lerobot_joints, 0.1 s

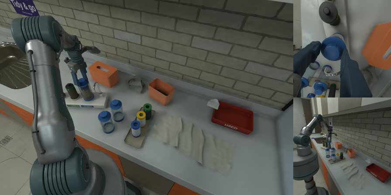R joints -46 47 82 0 51 132, 478 465 211, 0 0 -100, 100 8 0, 56. Torso joints 391. Base. Camera 49 -263 901, 56 33 -76, 53 -85 1
{"j1.pos": -46.1, "j2.pos": 47.0, "j3.pos": 81.6, "j4.pos": -0.1, "j5.pos": 51.3, "j6.pos": 131.6, "grip.pos": 63, "t1.pos": 390.7, "forward.pos": 0.0, "left.pos": 0.0, "turn_left.pos": 0.0}

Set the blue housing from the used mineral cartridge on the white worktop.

{"j1.pos": -45.9, "j2.pos": 46.9, "j3.pos": 81.9, "j4.pos": 0.0, "j5.pos": 51.2, "j6.pos": 136.9, "grip.pos": 63, "t1.pos": 390.7, "forward.pos": 0.1, "left.pos": -0.1, "turn_left.pos": 0.0}
